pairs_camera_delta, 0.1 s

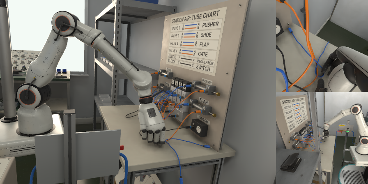R 85 231 937, 1 82 58, 31 54 -78, 9, tips 24 44 155, 25 89 156, 9 62 105, -14 57 94, -30 55 85. Base. Camera 1311, 8 -97 -24

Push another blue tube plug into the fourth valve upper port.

position x=-5 y=+2 z=+0 rotation rx=+0.0 ry=+0.5 rz=+0.2 grip=+1 thumb thumb_x=+0 thumb_y=+0 thumb_z=+0 index index_x=-1 index_y=+1 index_z=+0 middle middle_x=+0 middle_y=+0 middle_z=+0 ring ring_x=+0 ring_y=+1 ring_z=-1 little little_x=+0 little_y=+0 little_z=+0
